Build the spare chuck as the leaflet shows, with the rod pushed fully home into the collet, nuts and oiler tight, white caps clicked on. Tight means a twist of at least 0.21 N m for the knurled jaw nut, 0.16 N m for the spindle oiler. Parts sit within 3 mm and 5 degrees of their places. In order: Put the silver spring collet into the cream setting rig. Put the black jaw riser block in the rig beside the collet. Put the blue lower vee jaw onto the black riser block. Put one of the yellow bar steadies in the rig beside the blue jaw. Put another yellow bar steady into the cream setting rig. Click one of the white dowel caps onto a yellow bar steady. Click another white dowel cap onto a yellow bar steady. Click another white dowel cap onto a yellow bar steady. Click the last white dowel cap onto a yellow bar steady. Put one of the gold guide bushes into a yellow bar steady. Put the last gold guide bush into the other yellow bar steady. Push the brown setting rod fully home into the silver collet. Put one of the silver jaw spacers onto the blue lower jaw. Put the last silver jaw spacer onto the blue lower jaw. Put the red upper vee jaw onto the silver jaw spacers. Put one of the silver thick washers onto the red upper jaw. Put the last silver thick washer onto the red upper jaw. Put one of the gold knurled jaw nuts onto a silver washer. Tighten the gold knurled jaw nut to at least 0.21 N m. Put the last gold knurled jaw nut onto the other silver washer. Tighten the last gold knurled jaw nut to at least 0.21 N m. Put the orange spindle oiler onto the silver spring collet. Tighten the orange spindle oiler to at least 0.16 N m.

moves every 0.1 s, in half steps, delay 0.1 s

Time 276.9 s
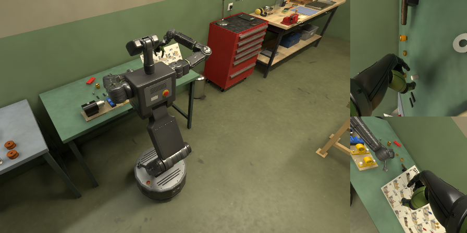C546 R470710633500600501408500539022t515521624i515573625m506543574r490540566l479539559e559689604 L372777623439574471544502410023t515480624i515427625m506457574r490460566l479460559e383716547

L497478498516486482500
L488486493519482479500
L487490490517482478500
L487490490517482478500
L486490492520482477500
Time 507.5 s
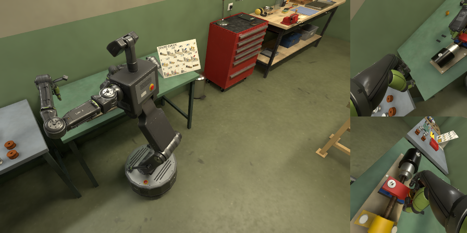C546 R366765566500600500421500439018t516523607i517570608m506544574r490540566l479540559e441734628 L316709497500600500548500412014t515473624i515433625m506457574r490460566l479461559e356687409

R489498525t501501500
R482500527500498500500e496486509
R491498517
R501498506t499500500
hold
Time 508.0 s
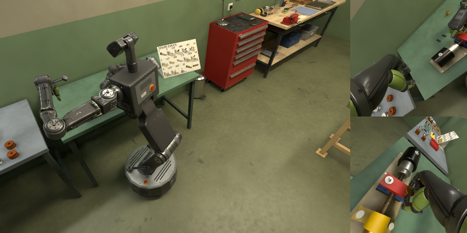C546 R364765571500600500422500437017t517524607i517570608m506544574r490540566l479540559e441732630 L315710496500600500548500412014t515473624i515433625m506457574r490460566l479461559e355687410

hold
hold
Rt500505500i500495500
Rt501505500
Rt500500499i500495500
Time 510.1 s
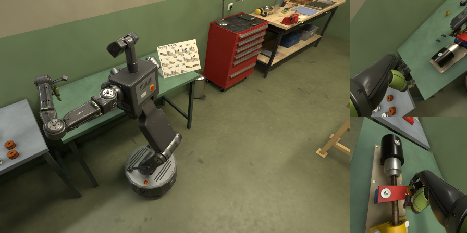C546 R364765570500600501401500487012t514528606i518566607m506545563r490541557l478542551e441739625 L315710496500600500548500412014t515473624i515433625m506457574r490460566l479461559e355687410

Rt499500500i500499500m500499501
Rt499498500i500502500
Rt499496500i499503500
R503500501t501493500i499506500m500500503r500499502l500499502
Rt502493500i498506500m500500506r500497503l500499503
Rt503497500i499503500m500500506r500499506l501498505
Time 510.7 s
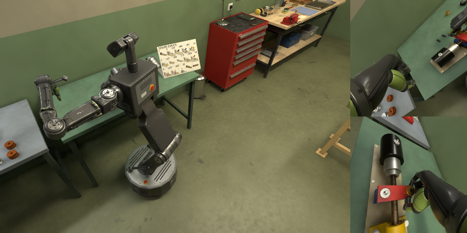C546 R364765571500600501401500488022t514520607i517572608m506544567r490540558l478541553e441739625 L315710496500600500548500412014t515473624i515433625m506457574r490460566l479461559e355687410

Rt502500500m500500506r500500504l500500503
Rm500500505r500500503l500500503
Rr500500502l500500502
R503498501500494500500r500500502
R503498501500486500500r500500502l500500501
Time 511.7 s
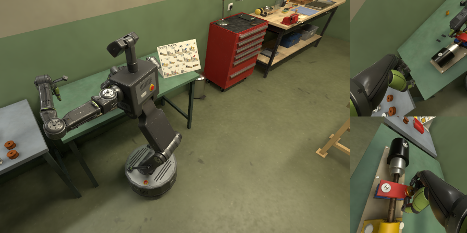C546 R364765571501600501407501462023t516520607i517573608m506544574r490540566l479539560e442735628 L315710496500600500548500412014t515473624i515433625m506457574r490460566l479461559e355687410

R503498501500468500500
R503498501500470500500
R503498501500476500500
R503498501498484501500
hold
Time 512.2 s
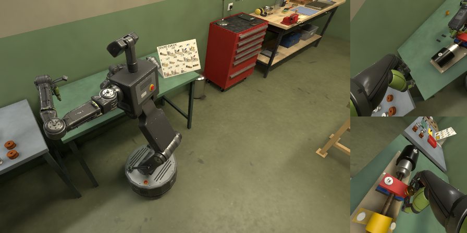C546 R364765571500600501421500438023t516520607i517573608m506544574r490540566l479539560e442732630 L315710496500600500548500412014t515473624i515433625m506457574r490460566l479461559e356687410

hold
R503498501500500500500
hold
Rt501505500i500495500
R502498499
Ri501495500
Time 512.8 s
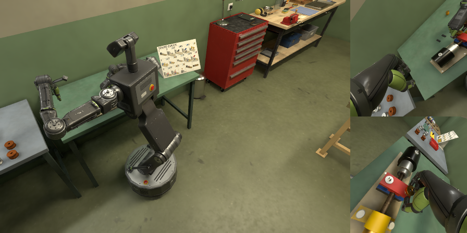C546 R364765571500600500422500438017t517524607i517569608m506544574r490540566l479539560e442732630 L315710496500600500548500412014t515473624i515433625m506457574r490460566l479461559e356687410

R502498499t501502500i501495500
Rt500502500i500495500
Rt500501499i500497499r500500499l500500499
R503498501500508500500t500508496i501492495m500500497r500500497l500500498
R504498502500522500500t501514494i503486492l500500497
R504498502500532500500t501515494m500500497r500500497
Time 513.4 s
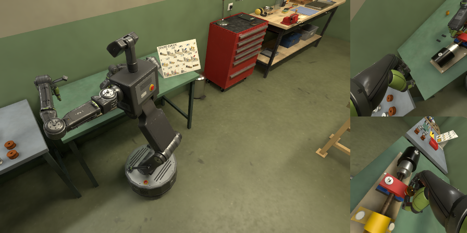C546 R364766570500600500417501444013t516526606i518565607m506544572r490540564l479539558e442733629 L315710496500600500548500412014t515473624i515433625m506457574r490460566l479461559e356687410

R503496501500536500500t502516494i503484493m500500497r500500497l501501497
R503496501500536500500m500500497r500500497
R502498503501536502500m500500497r500500497l501501498
R502498503501538502500t505516493m500500497r500500497l500500498
R502498503500538500500
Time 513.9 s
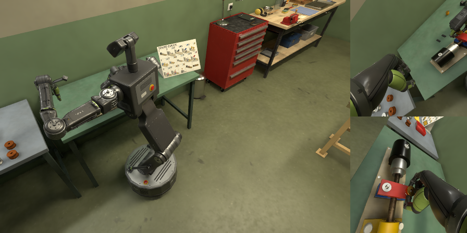C546 R364765570500600500403500475011t514528606i519565607m507544567r491540560l479540554e442737626 L316710496500600500548500412014t515473624i515433625m506457574r490460566l479461559e356687410

R501498506500530500500t506516493m500500497r499501497l500500498
hold
hold
R501498506502502499500m500501498r500501499l500501499
hold
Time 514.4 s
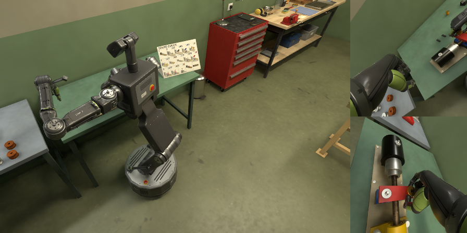C546 R364765570500600500401500487011t514528606i519565607m507544564r490541557l479540552e441739624 L315710496500600500548500412014t515473624i515433625m506457574r490460566l479461559e355687410

hold
R503498501500500500500t506515493r500502499l500501499
hold
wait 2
R503498501500500500500
hold
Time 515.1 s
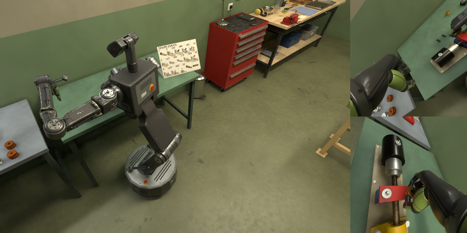C546 R364765570501600501401501487011t515528606i519565607m507545563r490543556l478542551e441739624 L315710496500600500548500412014t515473624i515433625m506457574r490460566l479461559e355687410

hold
Rt506515493
Rt504511496i501489495
Rt501503499i500496499
Rt499499500i500501500
Rt499496500i500503500
Rt500494500i500505500m500500501
Rt501493501i499507500m500499505r500499502l500499501
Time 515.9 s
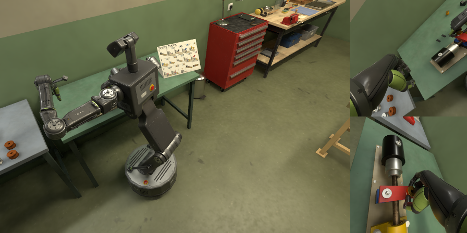C546 R364765570501600501401501487018t514524607i518569608m507545563r490543556l478542551e440739624 L315710496500600500548500412014t515473624i515433625m506457574r490460566l479461559e355687410

Rt501496500i498505500m500498507r500498506l501498505
Rm500499507r500498504l501497505
R504490500t501501499i499500500m500500506r500498506l501498505
R503464505500502500500m500501504r500499505l500499504
R506444517500504500500t501498500i500502500l500500503
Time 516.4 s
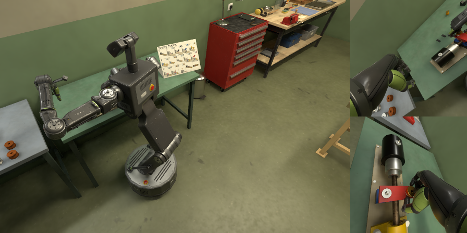C546 R364762570501600501401501487023t516521606i516573608m507543573r490540564l479539557e439738625 L315710496500600500548500412014t515473624i515433625m506457574r490460566l479461559e355687410

R523458549500510500500m500500501
R542482577500516500500t500498500m500500501r500500501l500500501
R551500593500518500500
R553506596500518500500
R552508597500518500500
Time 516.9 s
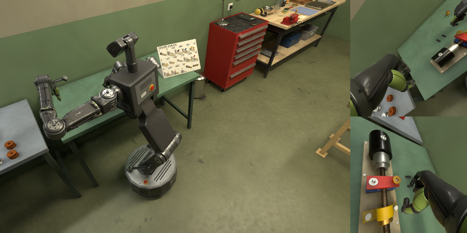C546 R373757588501600501400501499026t516518606i516575608m506544574r490540566l478539559e457730634 L316710496500600500548500412014t515473624i515433625m506457574r490460566l479461559e356687410

R551508596500518500500
R551508596501520502500
R551510596501520502500
R551512596500520500500
R551512596500518500500
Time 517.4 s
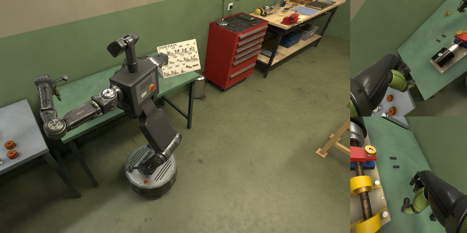C546 R386760614500600501402500517026t516518606i516575608m506544574r490540566l478539559e484716637 L316710496500600500548500412014t515473624i515433625m506457574r490460566l479461559e356687410

R552514595500518500500
R552516595500520500500
R550516594501520502500
R549518592501518502500
R551522593500518500500
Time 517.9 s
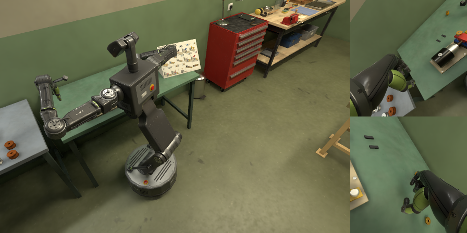C546 R400765640500600501406500535026t516518606i516575608m506544574r490540566l478539559e498697636 L316710496500600500548500412014t515473624i515433625m506457574r490460566l479461559e355687410

R551522593500518500500
R549522592500518500500
R550524591500520500500
R550524591502520499500
R548522588502518499500
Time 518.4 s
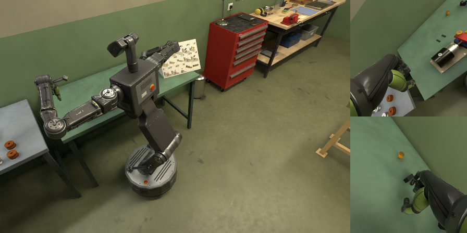C546 R414772666500600500414500551026t516518606i516575608m506544574r490540566l478539559e500691635 L316710497500600500548500412014t515473624i515433625m506457574r490460566l479461559e355687410

R540518574501514502500
R530514554501510502500
R517506527502506499500
hold
R500496500
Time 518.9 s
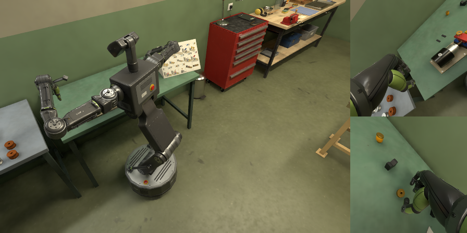C546 R421776681500600500419500559026t516518606i516575608m506544574r490540566l478539559e500692635 L316709497500600500548500412014t515473624i515433625m506457574r490460566l479461559e355687410

hold
hold
hold
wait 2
R500498496
hold
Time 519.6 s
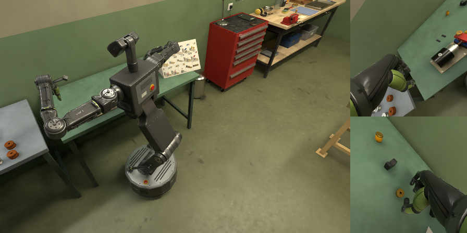C546 R421776681500600501420500559026t516518606i516575608m506544574r490540566l478539559e500693635 L316709497500600500548500412014t515473624i515433625m506457574r490460566l479461559e355687410

hold
R501502497
R499522491498500501500
R496544486
R497550490
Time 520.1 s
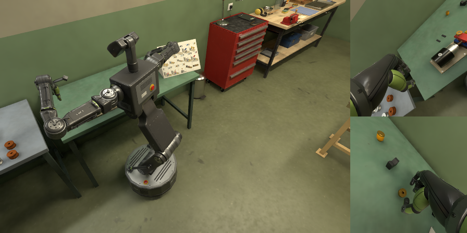C546 R421781679500600500419500559026t516518606i516575608m506544574r490540566l478539559e499696635 L316709497500600500548500412014t515473624i515433625m506457574r490460566l479461559e355687410

R500540496
R502522499
R501506497
hold
hold
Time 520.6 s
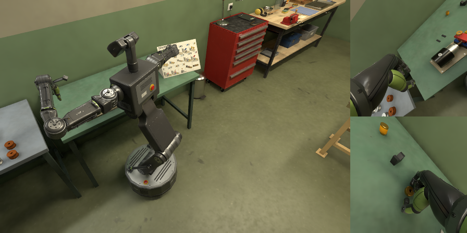C546 R420787679500600500420500559026t516518606i516575608m506544574r490540566l478539559e498700635 L316709497500600500548500412014t515473624i515433625m506457574r490460566l479461559e355687410

hold
R502500499
R500504500
R500506500
R502504499
R502504499
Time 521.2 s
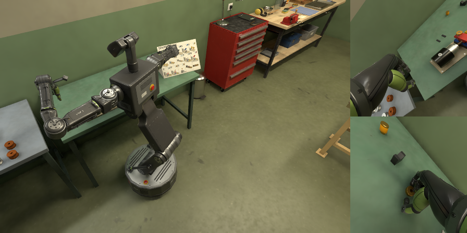C546 R420789679500600500419500559026t516518606i516575608m506544574r490540566l478539559e498701635 L316710497500600500548500412014t515473624i515433625m506457574r490460566l479461559e355687410

R502506499
R502506499
R502498499
hold
hold
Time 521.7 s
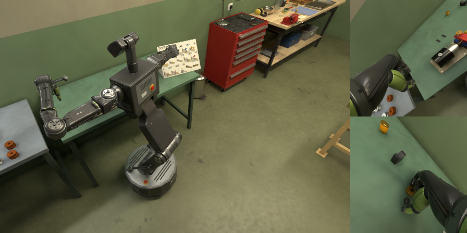C546 R420789679500600500419500559026t516518606i517575607m506544574r490540566l478539559e498702635 L316710497500600500548500412014t515473624i515433625m506457574r490460566l479461559e355687410

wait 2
Ri499501501
R501498497t501505500i500496501
hold
Ri501495500
Ri501495500
Ri501495500
